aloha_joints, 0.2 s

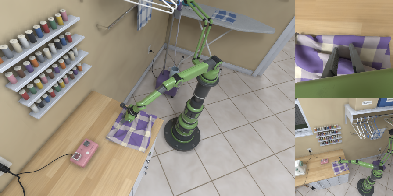R joints -11 87 29 -43 46 -135, 691 60 775, 50 -23 -83, -42 -91 0, 30. Camera 816 718 1866, -26 -56 -78, -94 35 6
[-0.197, 1.524, 0.513, -0.748, 0.798, -2.362, 0.29]

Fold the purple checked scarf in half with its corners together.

[-0.201, 1.547, 0.492, -0.752, 0.798, -2.354, 0.23]
